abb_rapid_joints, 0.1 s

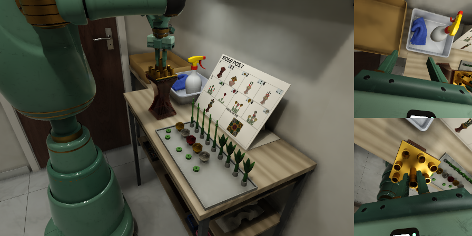R joints 94 13 -105 87 120 -91 60, 450 -27 1059, -2 -1 -100, 65 -76 0, 19. L joints 84 48 -75 94 101 -98 69, 566 261 1162, 38 -4 -93, -12 -99 0, 70. Torso joints 457. Base. Camera -7 -906 1393, 45 72 -53, 85 -52 1
T_ROB_R: MoveAbsJ [94.4,13.0,-105.3,87.5,120.0,-90.7,60.0], vmax, fine, tool0;
T_ROB_R: g_MoveTo 18.7;
T_ROB_L: MoveAbsJ [84.0,47.6,-74.7,94.2,100.9,-98.3,68.5], vmax, fine, tool0;
T_ROB_L: g_MoveTo 70.3;
Set_torso [457.2];
Set_base [0.0,0.0,0.0];

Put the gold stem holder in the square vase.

T_ROB_R: MoveAbsJ [94.2,12.9,-105.2,87.1,119.8,-90.6,59.7], vmax, fine, tool0;
T_ROB_R: g_MoveTo 0.4;
T_ROB_L: MoveAbsJ [84.0,47.6,-74.7,94.3,100.9,-98.3,68.6], vmax, fine, tool0;
Set_base [0.2,0.1,0.0];
